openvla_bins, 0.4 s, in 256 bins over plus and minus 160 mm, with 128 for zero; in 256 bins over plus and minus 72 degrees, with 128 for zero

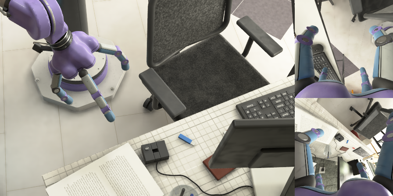R -138 -44 1141, 36 51 78, 86 -51 -6, 160, tips 0 -92 179, 146 0 158, 0 87 179, -146 0 158. L 502 -650 1758, -6 53 85, -52 71 -47, 195, tips 0 110 179, 110 0 179, 0 -110 179, -110 0 179. Camera 2017, 6 -52 -85

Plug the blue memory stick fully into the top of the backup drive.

163 142 121 135 161 119 170 128 137 128 128 128 128 128 116 128 128 128 128 128 128 128 128 128 128 255 128 128 128 128 128 128 128 128 128 128 128 128
